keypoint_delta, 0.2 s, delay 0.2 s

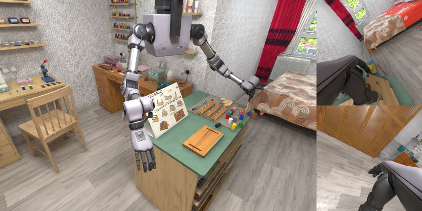R -43 550 508, 0 100 0, 46 0 -89, 96, tips 15 -12 123, 26 105 124, 5 106 125, -16 106 122, -40 102 103. L 839 660 1308, 0 100 1, -58 0 -82, 27, tips 15 -17 124, 23 -75 125, 5 -44 68, -12 -41 60, -27 -38 54. Base. Camera 1510, 1 49 87, 100 -2 0

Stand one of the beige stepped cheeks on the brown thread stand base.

R500500500t500500500 L515468487509501511491501486t501495499i500504500m500500501r500500501l500500500 B500500500
